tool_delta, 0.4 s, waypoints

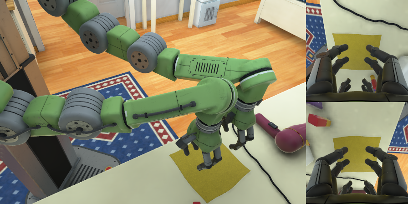R 140 588 360, 0 100 0, -54 0 84, 41, tips 18 -29 146, 18 29 147, -18 29 147, -18 -29 147. L 253 588 433, 0 100 0, 54 0 -84, 42, tips 18 29 147, 18 -29 147, -18 -29 147, -18 28 147. Camera 694, 0 70 71, 100 -1 0

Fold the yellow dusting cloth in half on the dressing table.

R500500548500500500501t500500500i500500500m500500500r500500500 L500500548500500500501t500500500i500501500m500501500r500500500
